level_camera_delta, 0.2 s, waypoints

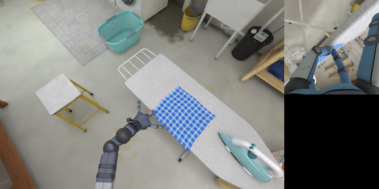R 62 758 173, 59 58 56, 42 -82 40, 0, tips 0 -8 147, 112 0 132, 1 5 147, -108 0 134. Base. Camera 1653, 0 93 36, 100 0 0

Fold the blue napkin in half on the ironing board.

R501499501500500500500t500498499i502500499m499503498r496500497
